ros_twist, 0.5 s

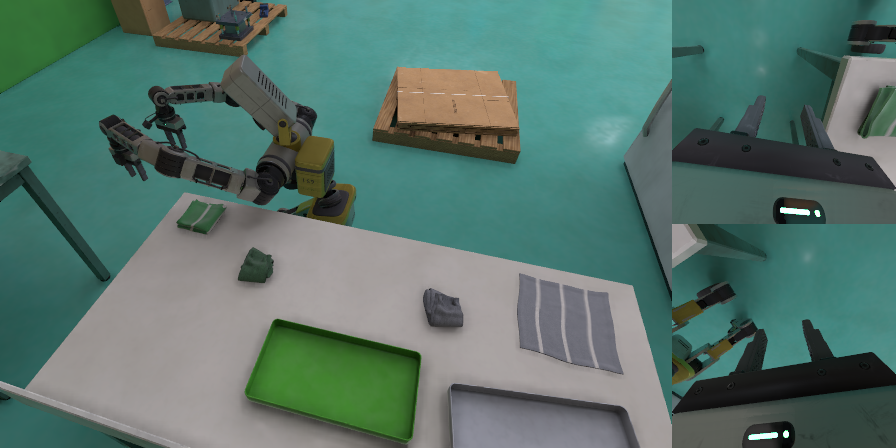R 507 29 901, -4 1 -100, 98 -19 -4, 50. L 547 240 902, -4 1 -100, -98 19 4, 50. Base. Camera -456 1097 1822, 18 -65 -74, -96 -27 0

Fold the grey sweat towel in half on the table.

right_twist: {linear: {x: 0.000, y: 0.000, z: 0.000}, angular: {x: 0.00, y: 0.00, z: 0.00}}
right_gripper: {position: 0.050}
left_twist: {linear: {x: 0.000, y: 0.000, z: 0.000}, angular: {x: 0.00, y: 0.00, z: 0.00}}
left_gripper: {position: 0.050}
cmd_vel: {linear: {x: -0.163, y: 0.000}, angular: {z: -0.004}}
